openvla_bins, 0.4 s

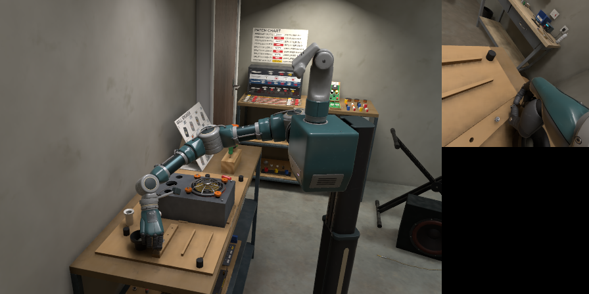R -220 354 1255, -2 93 37, 29 36 -89, 0, tips 17 35 107, 19 54 108, 6 43 71, -10 40 63, -21 39 57. Base. Camera 836, 2 -93 -37

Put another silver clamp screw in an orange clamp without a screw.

129 116 123 128 128 128 1 128 128 128 128 128 128 128 128 128 128 128 128 128 128 128 128 128 128
